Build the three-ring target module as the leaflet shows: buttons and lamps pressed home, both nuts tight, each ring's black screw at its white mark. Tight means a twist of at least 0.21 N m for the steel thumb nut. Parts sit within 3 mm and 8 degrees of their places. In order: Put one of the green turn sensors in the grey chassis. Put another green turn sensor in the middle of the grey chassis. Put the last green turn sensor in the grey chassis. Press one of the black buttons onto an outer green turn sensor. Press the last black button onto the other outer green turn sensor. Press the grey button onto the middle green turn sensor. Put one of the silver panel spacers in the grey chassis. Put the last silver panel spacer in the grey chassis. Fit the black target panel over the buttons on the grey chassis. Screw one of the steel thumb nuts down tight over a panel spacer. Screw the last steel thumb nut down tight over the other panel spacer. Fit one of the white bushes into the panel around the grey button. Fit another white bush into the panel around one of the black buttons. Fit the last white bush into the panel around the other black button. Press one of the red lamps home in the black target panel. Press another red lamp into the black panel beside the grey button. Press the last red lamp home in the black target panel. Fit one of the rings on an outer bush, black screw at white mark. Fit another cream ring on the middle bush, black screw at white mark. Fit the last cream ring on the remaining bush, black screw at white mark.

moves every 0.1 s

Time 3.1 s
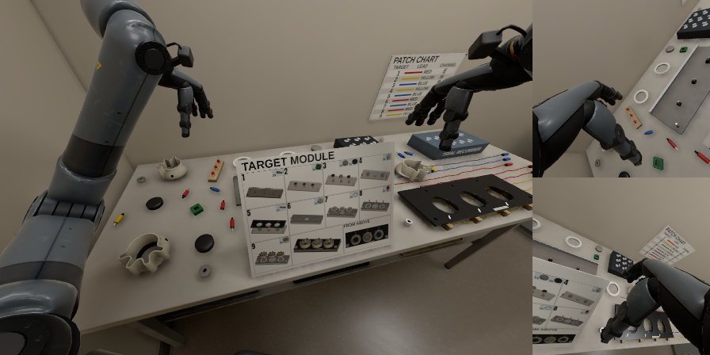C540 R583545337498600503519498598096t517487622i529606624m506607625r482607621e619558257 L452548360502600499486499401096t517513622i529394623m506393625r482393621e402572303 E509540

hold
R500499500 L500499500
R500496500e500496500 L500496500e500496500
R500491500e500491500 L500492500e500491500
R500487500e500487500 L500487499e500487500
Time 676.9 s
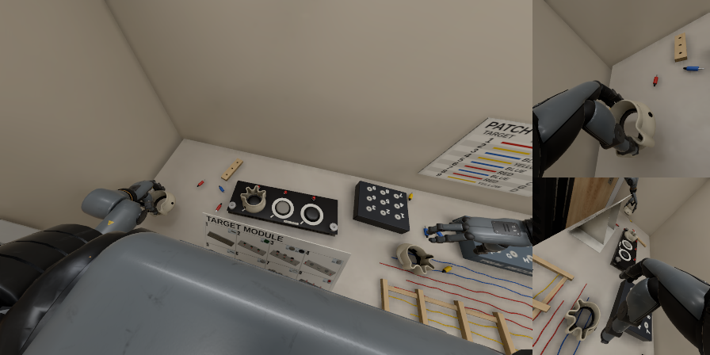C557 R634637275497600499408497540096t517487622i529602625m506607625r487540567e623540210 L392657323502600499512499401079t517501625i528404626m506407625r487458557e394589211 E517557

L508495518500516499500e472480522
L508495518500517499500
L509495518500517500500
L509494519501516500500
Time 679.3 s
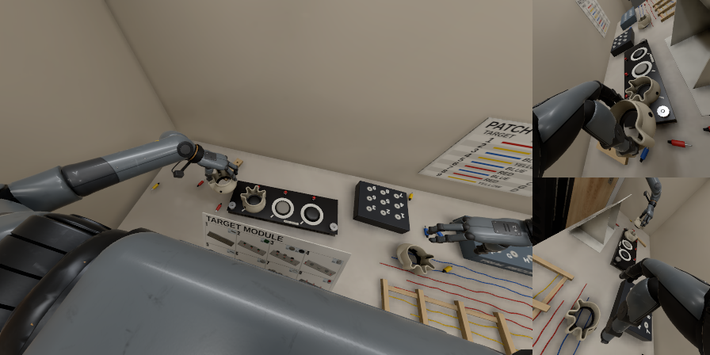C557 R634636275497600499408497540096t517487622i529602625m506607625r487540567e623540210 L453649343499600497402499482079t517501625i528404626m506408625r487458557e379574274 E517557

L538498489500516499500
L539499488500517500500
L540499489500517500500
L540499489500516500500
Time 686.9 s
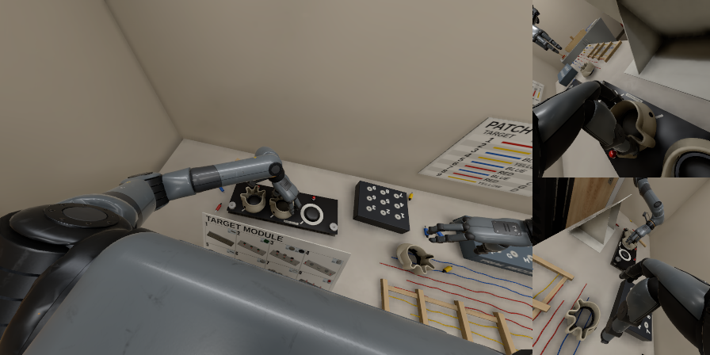C557 R634636275496600499408497540096t517487622i529602625m506607625r487540567e623540210 L514667324497600501420497561079t518501624i528403626m506408625r486457556e421602300 E517557

L500501500i501505501m499511499
L500502500t500485501i501504501m499511499
L500502500i501504501m499512499
Li501504501m499512499
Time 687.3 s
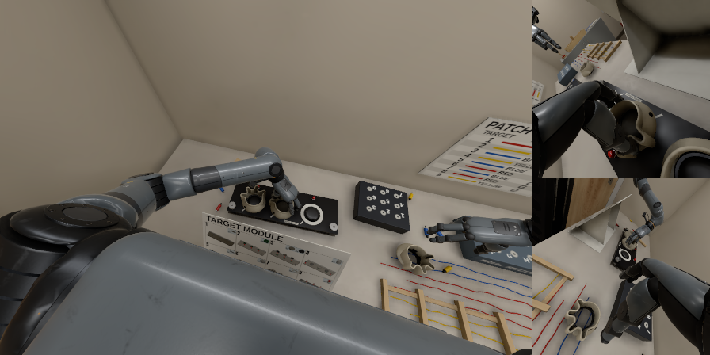C557 R634636275497600499408497540096t517487622i529602625m506607625r487540567e623540210 L514668324497600501420497560079t517501624i528403626m506408625r486457556e422602300 E517557

L500501500i501505501m499511499
L500502500i501505501m499511499
Li501504501m499511499
Li501504501m499511499
Li501504501m499511499
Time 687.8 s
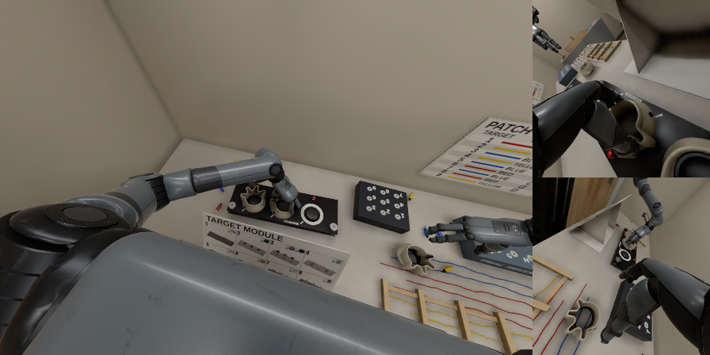C557 R634636275497600499408497540096t517487622i529602625m506607625r487540567e623540210 L514669324497600501420497561079t517502624i528404627m506408625r486457556e422602300 E517557

Li501505501m499511499
Lt500485501i501505501m499511499
Li501504501m499511499
L499502499i501503500m499511499
Li501504501m499511499
L499503500i501505501m499510499
Li501504501m499510500
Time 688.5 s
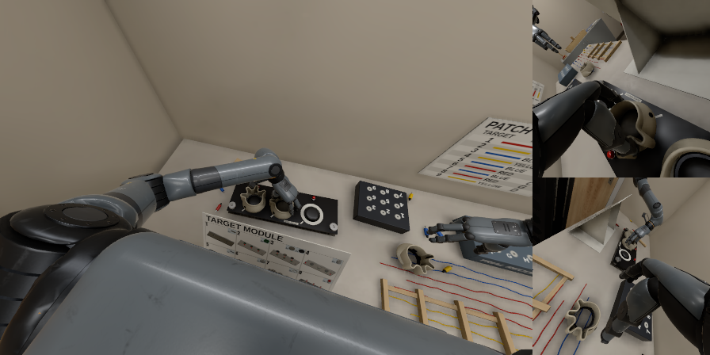C557 R634636275497600499408497540096t517487622i529602625m506607625r487540567e623540210 L514669324497600501420497560079t517502624i528404627m506409625r486457556e422603300 E517557

L500500500500500500500i501504500m499510499
Lt500484501i502503500m499510499
Li502503500m499511499
L500500500i502502500m499511499
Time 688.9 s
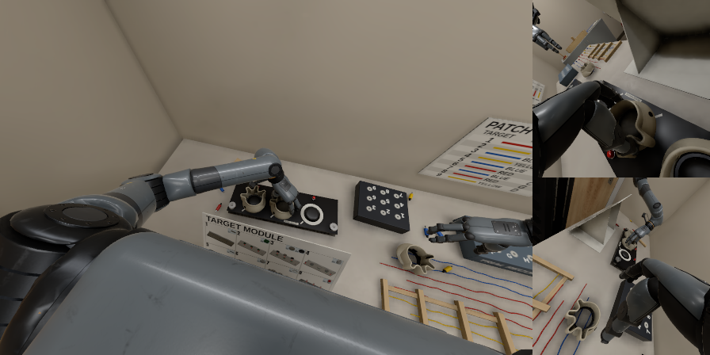C557 R634636275497600499408497540096t517487622i529602625m506607625r487540567e623540210 L514669324498600501420498560078t517501624i528405626m506408625r486457556e422603300 E517557

Lt499485501i502502501m499512499
Li502502501m499512499
Lt499487502i502502501m499511500
Lt500494501i501502500m500505500
Lt501500500i500501500m500499500
Lt501501500i500499500
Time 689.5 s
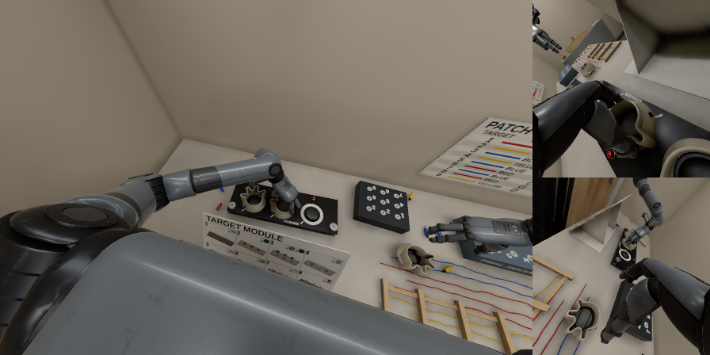C557 R634636275497600499408497540096t517487622i529602625m506607625r487540567e623540210 L514669324498600501420498560080t516502624i528404626m506407625r486457556e422603300 E517557

Lt501501500m500498500
Lt500502500i500498500m500498500
Lt500503500i500498499m500496500
Lt500507499i501494498m500490500r500502504
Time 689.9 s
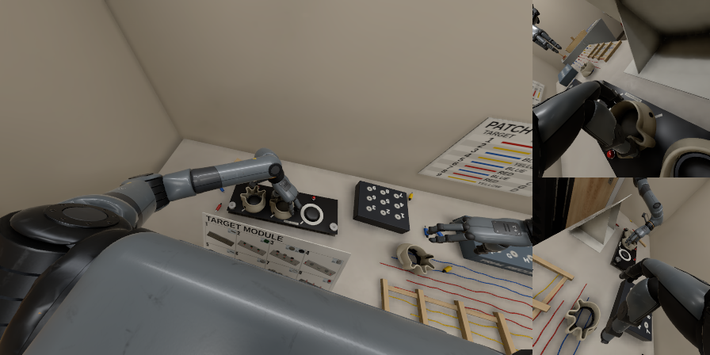C557 R634636275497600499408497540096t517487622i529602625m506607625r487540567e623540210 L514669324498600501420498560086t517505624i528402626m506404625r486457556e422603300 E517557

Li501493498r500503506
Lr500502507
Li500496499r500501506
Lr500500504
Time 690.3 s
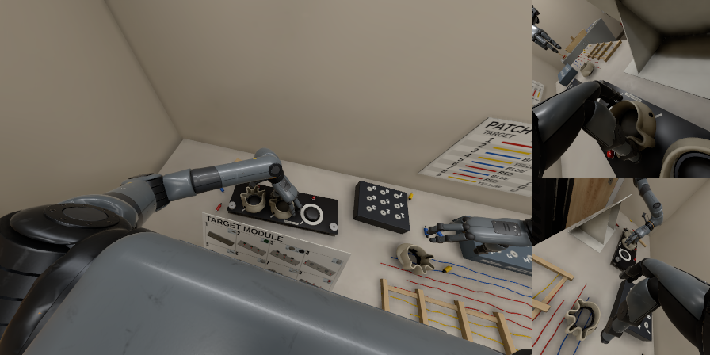C557 R634636275497600499408497540096t517487622i529602625m506607625r487540567e623540210 L514669324497600501420497560096t517510623i529396624m506396625r487460563e422603300 E517557

Lr500500503
hold
hold
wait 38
L500498500
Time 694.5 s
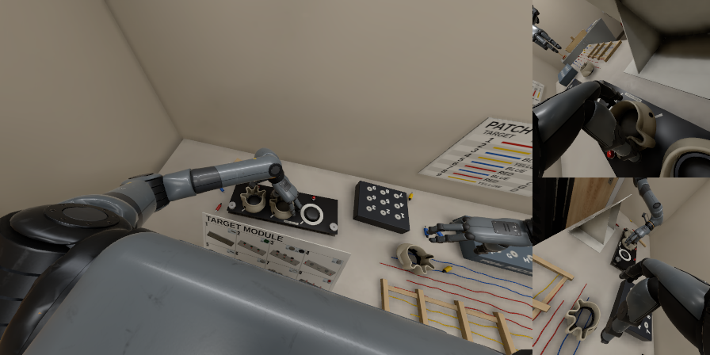C557 R634636275497600499408497540096t517487622i529602625m506607625r487540567e623540210 L514669324497600501420497560096t517511622i529396624m506396625r487460567e422603300 E517557

L500497500
L499494500
L499491500
L500487500
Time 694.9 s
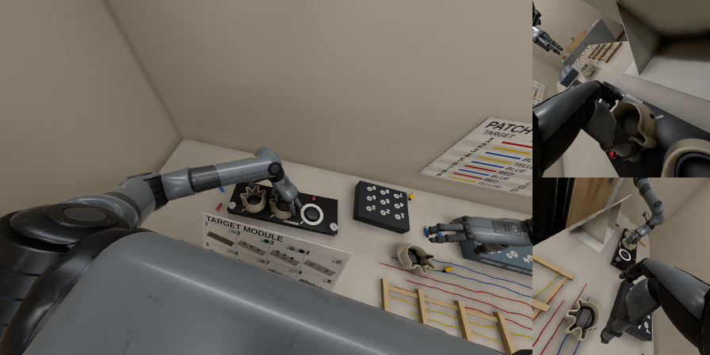C557 R634636275497600499408497540096t517487622i529602625m506607625r487540567e623540210 L514666324497600501420497561096t517511622i529396624m506396625r487460567e421602300 E517557

L500484500
L498481501
L496480502
L489478503500499501500
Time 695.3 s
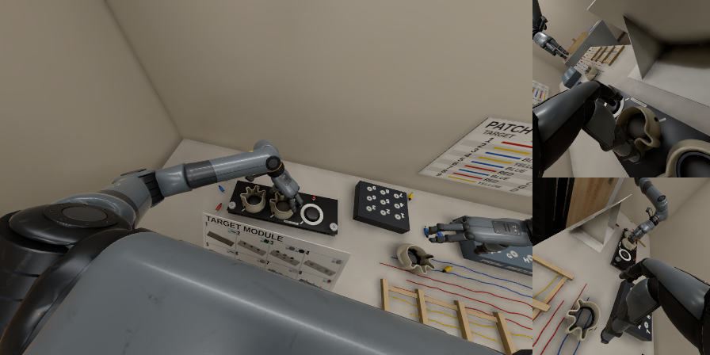C557 R634636275496600499408497540096t517487622i529602625m506607625r487540567e623540210 L513659324497600501420497560096t517511622i529396624m506396625r487460567e418599301 E517557

L480477505500497500500
L470482508499495500500
L463489510499493500500
L460495511499492500500
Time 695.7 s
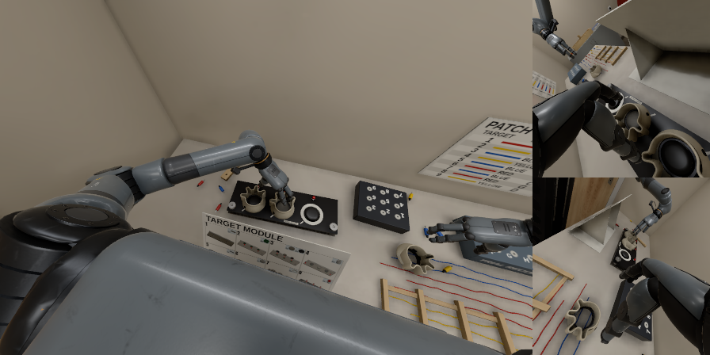C557 R634636275496600499408497540096t517487622i529602625m506607625r487540567e623540210 L501650328497600501416497554096t517511622i529396624m506396625r487460567e407594299 E517557

L459496512499492500500
L458497511500492500500
L457497511500492500500
L458497511499492500500
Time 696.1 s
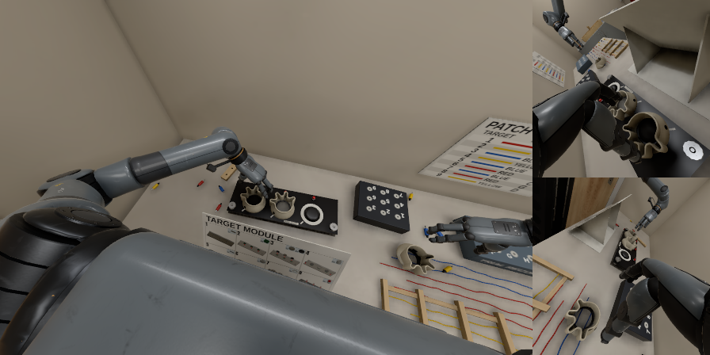C557 R634636275496600499408497540096t517487622i529602625m506607625r487540567e623540210 L482649333498600500410498543096t517511622i529396624m506396625r487460567e395587291 E517557

L459498512499492500500
L459498512499492501500
L458496512499492501500
L458495513500492500500
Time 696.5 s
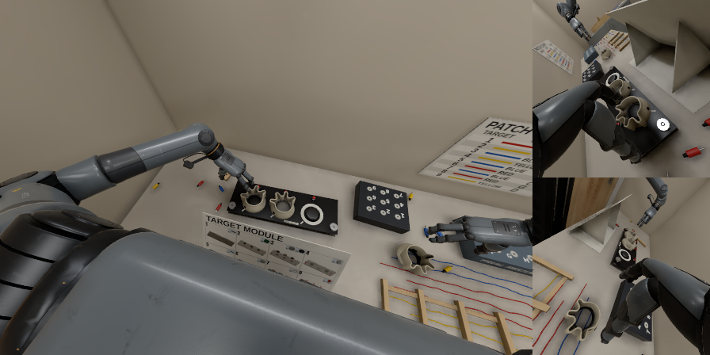C557 R634636275496600499408497540096t517487622i529602625m506607625r487540567e623540210 L467648337498600499406498533096t517511622i529396624m506396625r487460567e386579285 E517557

L458496513500492500500
L461496511499493500500
L467496510499494500500
L476498508500495501500
